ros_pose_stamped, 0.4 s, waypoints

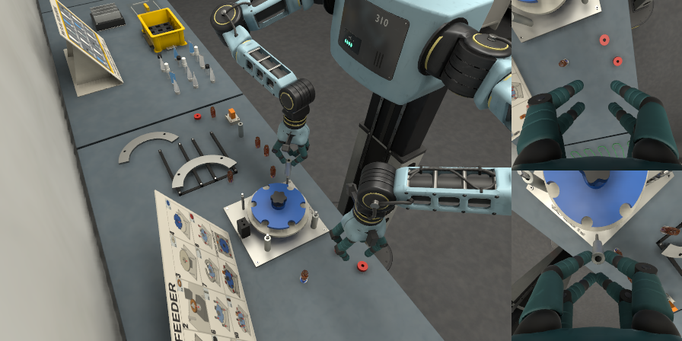R 290 -24 996, 0 -1 -100, 67 -74 1, 13, tips 18 -12 131, 19 17 131, -19 4 131, -19 -7 131. L 339 308 1031, 0 0 -100, -94 34 0, 36, tips 18 26 131, 19 -26 131, -19 -26 131, -19 26 131. Base. Camera 714 544 1753, -31 -57 -76, -87 49 -2
right_pose: {position: {x: 0.2899, y: -0.0243, z: 0.9958}, orientation: {x: 0.933, y: 0.359, z: -0.001, w: 0.006}}
right_gripper: {position: 0.0128}
right_thumb: {thumb_x: 0.0185, thumb_y: -0.0125, thumb_z: 0.1307}
right_index: {index_x: 0.0186, index_y: 0.0165, index_z: 0.1307}
right_middle: {middle_x: -0.0186, middle_y: 0.0041, middle_z: 0.1310}
right_ring: {ring_x: -0.0186, ring_y: -0.0075, ring_z: 0.1308}
left_pose: {position: {x: 0.3394, y: 0.3078, z: 1.0313}, orientation: {x: 0.574, y: -0.819, z: -0.001, w: 0.002}}
left_gripper: {position: 0.0360}
left_thumb: {thumb_x: 0.0183, thumb_y: 0.0264, thumb_z: 0.1311}
left_index: {index_x: 0.0186, index_y: -0.0258, index_z: 0.1308}
left_middle: {middle_x: -0.0186, middle_y: -0.0258, middle_z: 0.1308}
left_ring: {ring_x: -0.0186, ring_y: 0.0258, ring_z: 0.1307}
base: {forward: 0.0000, left: 0.0000, turn_left: 0.000}

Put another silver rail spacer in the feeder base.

right_pose: {position: {x: 0.2912, y: -0.0241, z: 0.9906}, orientation: {x: 0.933, y: 0.359, z: -0.001, w: 0.006}}
right_gripper: {position: 0.0000}
right_thumb: {thumb_x: 0.0184, thumb_y: -0.0064, thumb_z: 0.1289}
right_index: {index_x: 0.0186, index_y: 0.0072, index_z: 0.1274}
right_middle: {middle_x: -0.0186, middle_y: -0.0052, middle_z: 0.1259}
right_ring: {ring_x: -0.0186, ring_y: 0.0023, ring_z: 0.1264}
left_pose: {position: {x: 0.3394, y: 0.3079, z: 1.0313}, orientation: {x: 0.575, y: -0.818, z: -0.001, w: 0.002}}
left_gripper: {position: 0.0357}
left_index: {index_x: 0.0186, index_y: -0.0255, index_z: 0.1307}
left_middle: {middle_x: -0.0186, middle_y: -0.0262, middle_z: 0.1309}
left_ring: {ring_x: -0.0186, ring_y: 0.0256, ring_z: 0.1304}
base: {forward: 0.0002, left: 0.0000, turn_left: 0.000}
